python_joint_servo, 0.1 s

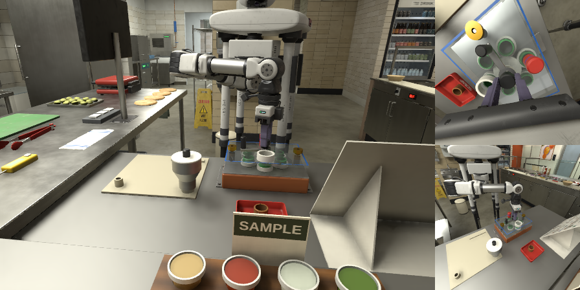R joints 34 103 -85 114 -76 90 -6, 644 181 127, 0 0 -100, -100 7 0, 31. Torso joints 639. Base. Camera 1449 338 418, -87 -35 -36, -38 93 1
arm.servo_j([0.599, 1.797, -1.476, 1.991, -1.330, 1.563, -0.098])
arm.gripper.move(0.031)
torso.move(0.639)
base.move(0.000, 0.000, 0.000)

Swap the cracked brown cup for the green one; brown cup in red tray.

arm.servo_j([0.603, 1.843, -1.505, 1.994, -1.300, 1.519, 0.425])
arm.gripper.move(0.022)
